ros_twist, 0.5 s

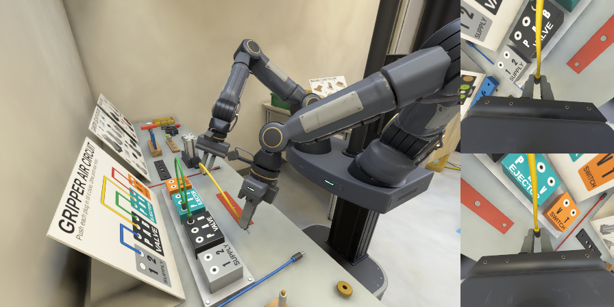R 565 -164 92, 38 -3 -92, 73 -61 32, 12. L 568 128 91, 37 -1 -93, -78 -55 -31, 12. Base. Camera 772 477 468, -40 -81 -42, -89 45 -4

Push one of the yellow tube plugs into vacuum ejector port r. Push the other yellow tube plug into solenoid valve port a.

right_twist: {linear: {x: 0.027, y: 0.045, z: 0.029}, angular: {x: 0.40, y: -0.40, z: -0.46}}
right_gripper: {position: 0.000}
left_twist: {linear: {x: 0.022, y: -0.037, z: 0.029}, angular: {x: -0.44, y: -0.38, z: 0.42}}
left_gripper: {position: 0.000}
cmd_vel: {linear: {x: 0.000, y: 0.000}, angular: {z: 0.000}}
